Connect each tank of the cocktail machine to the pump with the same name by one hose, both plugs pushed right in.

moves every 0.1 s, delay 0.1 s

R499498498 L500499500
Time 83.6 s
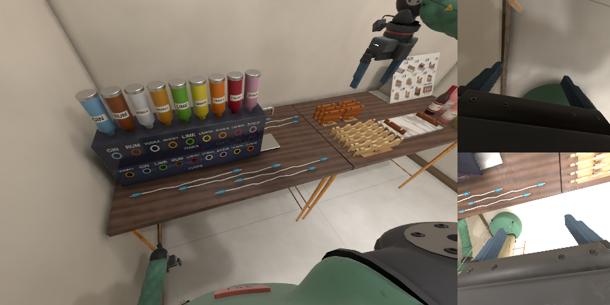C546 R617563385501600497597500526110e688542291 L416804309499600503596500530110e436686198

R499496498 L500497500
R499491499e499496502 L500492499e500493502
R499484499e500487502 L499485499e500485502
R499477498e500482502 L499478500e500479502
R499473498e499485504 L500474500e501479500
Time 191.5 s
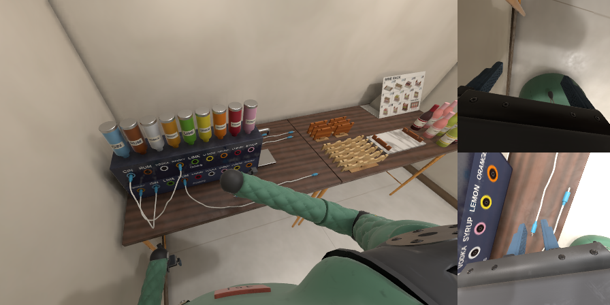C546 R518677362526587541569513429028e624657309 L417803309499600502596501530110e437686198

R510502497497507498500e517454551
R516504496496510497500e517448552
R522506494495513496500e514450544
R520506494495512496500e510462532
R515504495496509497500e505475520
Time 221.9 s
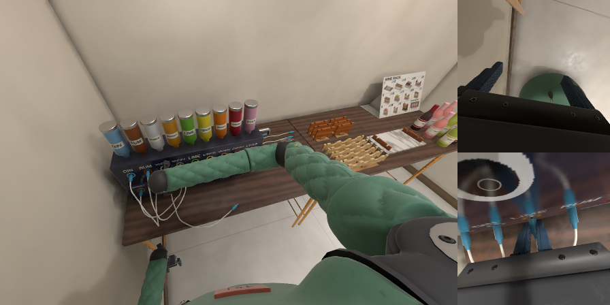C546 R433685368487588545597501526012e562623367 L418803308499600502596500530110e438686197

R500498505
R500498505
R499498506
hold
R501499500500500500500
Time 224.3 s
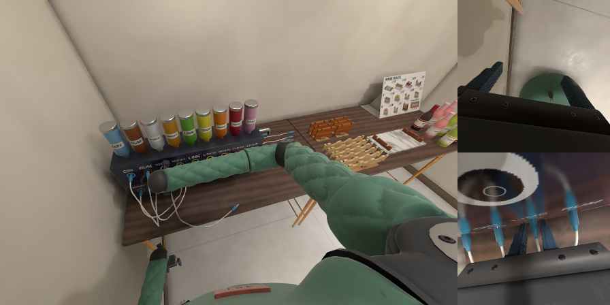C546 R433685368487588546597500526024e562623367 L418803308499600502596500530110e438686197

R503492495
R504484490
R504476487e501493504
R504471487
R502467490
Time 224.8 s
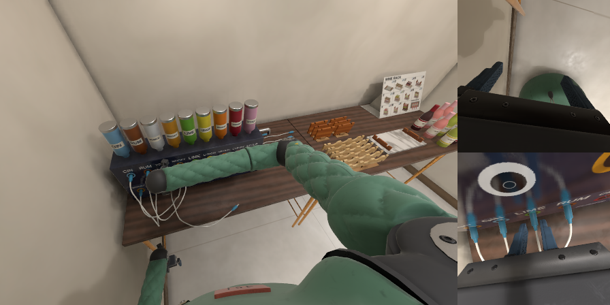C546 R434678364487588546597501526024e563622367 L418803308499600502596500530110e438686196

R501467493e497488507
R500466495
R501467495500501500500
R503465494500502500500e496488506
R504466495500503500500
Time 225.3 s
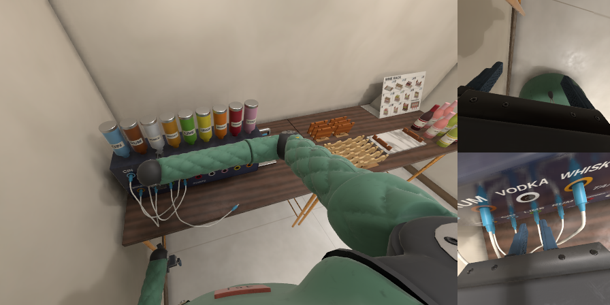C546 R434661361487588546597501525024e562616370 L418803308499600502596500530110e438686196

R506467495500503500500
R508469496500504500500e499490505
R507475497500503500500
R505482498500502500500
R503490499
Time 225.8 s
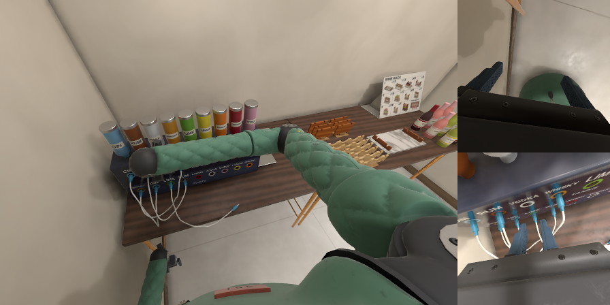C546 R437646359490588547598501520024e561610373 L418803308499600502596500530110e438686197

hold
R501499499
hold
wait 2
R513499499500503500500
R527500498500507500500e519503498
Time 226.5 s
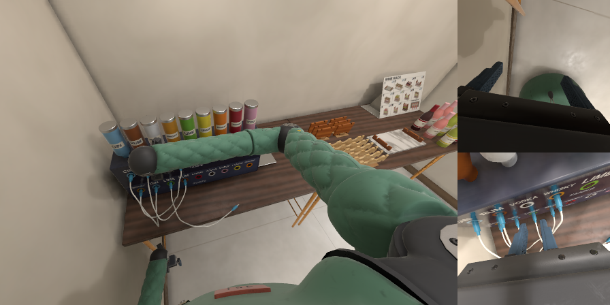C546 R437644359490588547598501519024e561610374 L418803308499600502596500530110e438686197

R540501496500510500500
R548500494500512500500
R551501493500513500500e536495499
R548502493500513500505e532473509
R544503494500513500500e528463512
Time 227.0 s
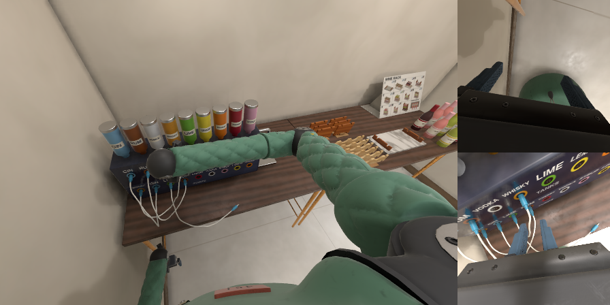C546 R456645357498588548600501501024e576611372 L418803308499600502596500530110e438686196

R540503494500513499500e524465510
R539506493500514499497e521468508
R539510491499515500500e519470507
R539516490499516500500e517473505
R537520490500517499500e517490499
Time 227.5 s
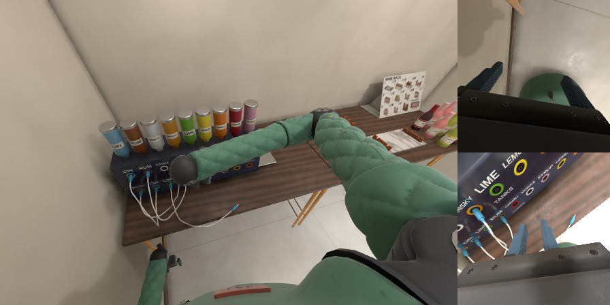C546 R477649354510588547597501476026e589593377 L418803308499600502596500530110e438686196

R536526491500517499500
R534533490499517500500e523523487
R532536490499516500500
R528536490500516500500
R524537490500515500500e515524485
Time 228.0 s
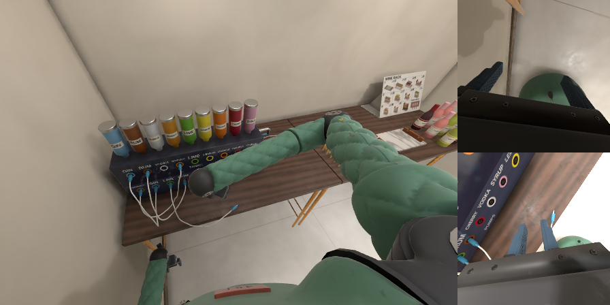C546 R495664350524588541585501448026e599598372 L417802308499600502596500530110e438686196

R519537491500513500500
R516539493500512499500e508521486
R514541494500510499500
R509532496500507500500e503515491
R505523497501505500500
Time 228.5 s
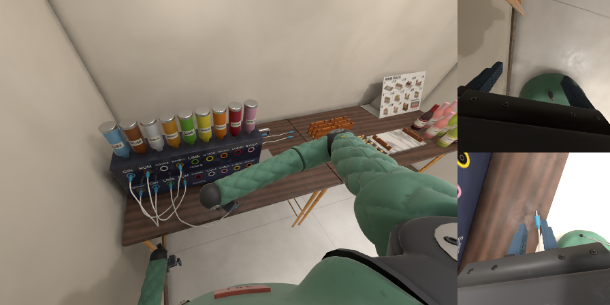C546 R505686347534588534570500429026e606611364 L417803308499600502596500530110e438686197

R501511499
R500502499500501501500
R500499499
R500499499500500500500
hold
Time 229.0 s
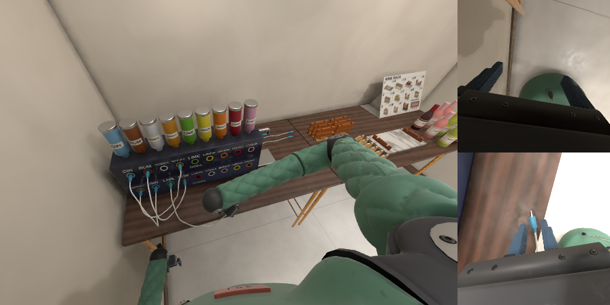C546 R506692346535588532566501425026e606614362 L417803308499600502596501530110e438686197

R499498499
R499499499
R500501501
R501503502
R502504502
R502504502
